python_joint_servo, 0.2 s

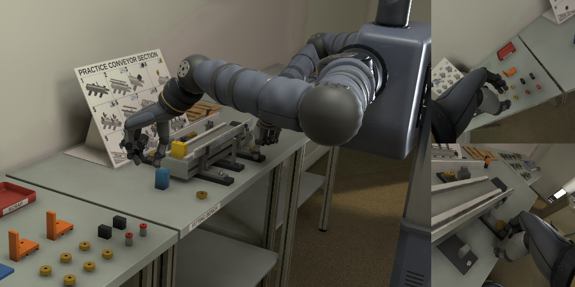R joints 78 37 -112 120 48 -105 163, 429 -213 39, 12 1 -99, 32 -95 3, 18, tips 15 19 124, 16 61 123, 7 43 74, -10 40 66, -21 39 60. L joints 77 107 -76 131 73 -57 36, 391 432 221, 0 0 -100, -100 -9 0, 21, tips 15 -28 125, 24 -65 125, 6 -64 125, -10 -40 66, -21 -39 60. Torso joints 752. Base. Camera -266 1424 684, 43 -84 -33, -88 -48 7
right.servo_j([1.368, 0.651, -1.960, 2.103, 0.841, -1.838, 2.853])
right.gripper.move(0.018)
right.move_thumb(0.015, 0.019, 0.124)
right.move_index(0.016, 0.061, 0.123)
right.move_middle(0.007, 0.043, 0.074)
right.move_ring(-0.010, 0.040, 0.066)
right.move_little(-0.021, 0.039, 0.060)
left.servo_j([1.336, 1.869, -1.329, 2.285, 1.270, -0.989, 0.634])
left.gripper.move(0.021)
left.move_thumb(0.015, -0.028, 0.125)
left.move_index(0.024, -0.065, 0.125)
left.move_middle(0.006, -0.064, 0.125)
left.move_ring(-0.010, -0.040, 0.066)
left.move_little(-0.021, -0.039, 0.060)
torso.move(0.752)
base.move(0.000, 0.000, 0.000)

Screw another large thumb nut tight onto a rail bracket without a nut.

right.servo_j([1.370, 0.634, -1.959, 2.096, 0.850, -1.842, 2.860])
right.gripper.move(0.023)
right.move_thumb(0.015, 0.020, 0.124)
right.move_index(0.015, 0.073, 0.126)
right.move_ring(-0.010, 0.041, 0.065)
left.servo_j([1.337, 1.871, -1.329, 2.287, 1.271, -0.989, 0.633])
left.move_index(0.023, -0.064, 0.125)
left.move_ring(-0.010, -0.041, 0.066)
